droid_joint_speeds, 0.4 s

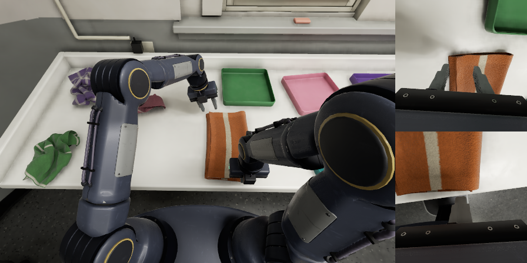R joints -69 29 -56 141 2 28 16, 263 -158 60, 0 -7 -100, -4 -100 7, 0. L joints -21 62 -4 63 2 57 16, 582 -49 67, -1 -32 -95, -4 -95 32, 46. Torso joints 529. Base. Head 0 56. Camera 44 0 681, 56 0 -83, 0 -100 0

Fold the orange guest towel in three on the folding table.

[0.10, -0.02, 0.05, 0.02, 0.02, -0.07, -0.06, 0.96, -0.05, 0.02, -0.04, -0.03, -0.03, 0.03, 0.05, 0.58, 0.000, 0.000, 0.000, 0.000, 0.00, 0.00]
